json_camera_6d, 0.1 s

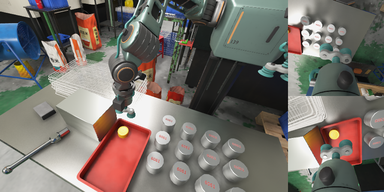R -69 62 487, -6 73 68, 92 31 -25, 40. L 326 -49 322, -4 72 69, 92 30 -26, 40. Camera 524, 4 -72 -69
{"right": {"position": [-0.069, 0.062, 0.487], "rotation": [0.392, -0.612, 0.687, 0.918, 0.308, -0.249], "gripper": 0.040}, "left": {"position": [0.326, -0.049, 0.322], "rotation": [0.396, -0.621, 0.677, 0.917, 0.303, -0.259], "gripper": 0.040}}

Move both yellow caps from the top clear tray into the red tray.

{"right": {"position": [-0.084, 0.016, 0.495], "rotation": [0.393, -0.616, 0.683, 0.918, 0.309, -0.250], "gripper": 0.040}, "left": {"position": [0.326, -0.049, 0.323], "rotation": [0.396, -0.620, 0.678, 0.917, 0.303, -0.259], "gripper": 0.040}}
